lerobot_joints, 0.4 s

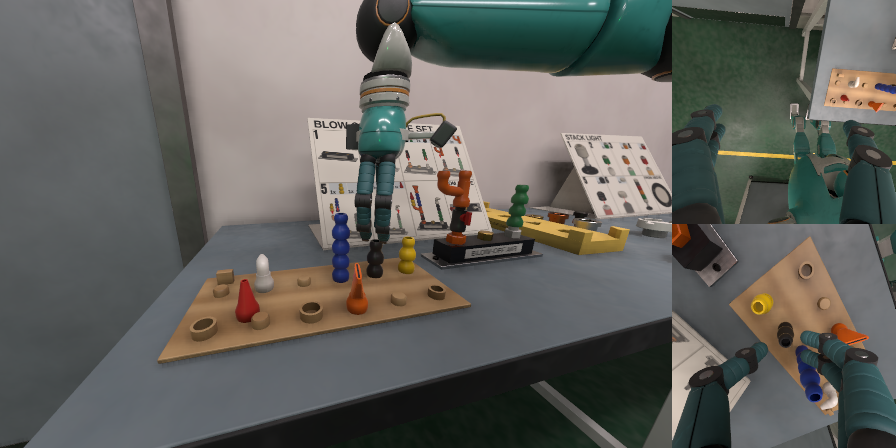R joints 98 65 -63 112 92 -94 -76, 465 -164 81, 0 0 -100, -83 56 0, 35, tips 0 -26 145, 12 26 147, -12 26 146. L joints 142 77 -83 92 -60 110 -40, 464 246 338, 0 0 -100, 0 -100 0, 126, tips 0 75 145, 12 -74 147, -12 -74 147. Torso joints 406. Base. Head -16 15. Camera 189 -25 163, 93 -26 -26, -27 -96 0
{"right_j1.pos": 97.9, "right_j2.pos": 64.7, "right_j3.pos": -62.5, "right_j4.pos": 112.4, "right_j5.pos": 92.5, "right_j6.pos": -94.0, "right_j7.pos": -76.3, "right_grip.pos": 28, "right_thumb_x.pos": 0.0, "right_thumb_y.pos": -26.5, "right_thumb_z.pos": 145.4, "right_index_x.pos": 11.5, "right_index_y.pos": 25.7, "right_index_z.pos": 146.8, "right_middle_x.pos": -11.5, "right_middle_y.pos": 26.0, "right_middle_z.pos": 146.3, "left_j1.pos": 142.2, "left_j2.pos": 77.1, "left_j3.pos": -83.0, "left_j4.pos": 92.2, "left_j5.pos": -60.1, "left_j6.pos": 109.6, "left_j7.pos": -39.8, "left_grip.pos": 100, "left_thumb_x.pos": 0.0, "left_thumb_y.pos": 75.2, "left_thumb_z.pos": 145.4, "left_index_x.pos": 11.5, "left_index_y.pos": -74.1, "left_index_z.pos": 146.5, "left_middle_x.pos": -11.5, "left_middle_y.pos": -74.1, "left_middle_z.pos": 146.5, "t1.pos": 406.3, "forward.pos": 0.0, "left.pos": 0.0, "turn_left.pos": 0.0, "pan.pos": -15.7, "tilt.pos": 14.9}

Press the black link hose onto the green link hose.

{"right_j1.pos": 94.5, "right_j2.pos": 63.6, "right_j3.pos": -64.2, "right_j4.pos": 112.6, "right_j5.pos": 88.6, "right_j6.pos": -91.3, "right_j7.pos": -75.9, "right_grip.pos": 28, "right_thumb_x.pos": 0.0, "right_thumb_y.pos": -26.3, "right_thumb_z.pos": 145.2, "right_index_x.pos": 11.5, "right_index_y.pos": 25.7, "right_index_z.pos": 146.9, "right_middle_x.pos": -11.5, "right_middle_y.pos": 26.0, "right_middle_z.pos": 146.4, "left_j1.pos": 142.1, "left_j2.pos": 77.2, "left_j3.pos": -83.0, "left_j4.pos": 92.2, "left_j5.pos": -60.1, "left_j6.pos": 109.6, "left_j7.pos": -39.8, "left_grip.pos": 100, "left_thumb_x.pos": 0.0, "left_thumb_y.pos": 75.2, "left_thumb_z.pos": 145.4, "left_index_x.pos": 11.5, "left_index_y.pos": -74.1, "left_index_z.pos": 146.5, "left_middle_x.pos": -11.5, "left_middle_y.pos": -74.1, "left_middle_z.pos": 146.5, "t1.pos": 406.2, "forward.pos": 0.0, "left.pos": 0.1, "turn_left.pos": 0.0, "pan.pos": -15.7, "tilt.pos": 14.9}
